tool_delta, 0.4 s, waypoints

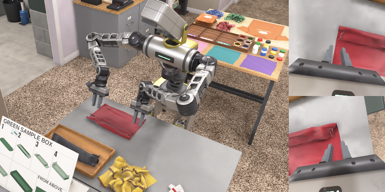R -226 1072 1346, -18 94 -30, -85 0 52, 26. L 14 1072 1205, -18 94 -30, -86 0 52, 26. Base. Camera 1952, 3 59 80, 100 -5 0

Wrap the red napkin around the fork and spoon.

R421506485500460500500 L414504483500460500500 B500500500
